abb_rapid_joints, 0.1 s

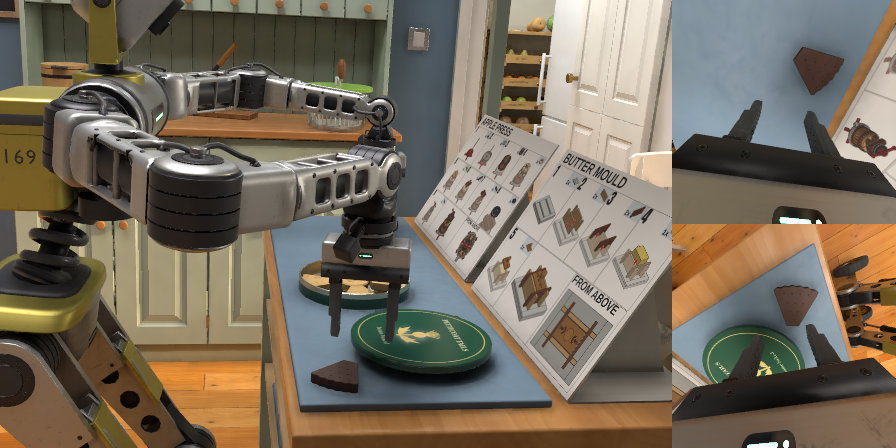R joints 85 61 -88 112 -94 89 -27, 408 -263 78, 0 0 -100, -98 20 0, 60. L joints 92 56 -99 71 -86 84 -73, 515 400 74, 0 0 -100, 100 2 0, 60. Torso joints 355. Base. Camera 274 -1185 471, 10 96 -26, 100 -9 5
T_ROB_R: MoveAbsJ [84.6,61.3,-87.8,112.2,-93.6,88.6,-27.4], vmax, fine, tool0;
T_ROB_R: g_MoveTo 60.0;
T_ROB_L: MoveAbsJ [92.2,55.7,-98.8,71.3,-86.3,83.9,-73.5], vmax, fine, tool0;
T_ROB_L: g_MoveTo 59.7;
Set_torso [355.1];
Set_base [0.0,0.0,0.0];

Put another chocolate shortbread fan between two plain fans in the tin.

T_ROB_R: MoveAbsJ [83.3,64.4,-88.2,115.2,-94.4,87.4,-16.3], vmax, fine, tool0;
T_ROB_L: MoveAbsJ [91.7,53.0,-100.6,59.1,-84.5,82.6,-72.5], vmax, fine, tool0;
Set_base [-0.1,0.0,0.0];
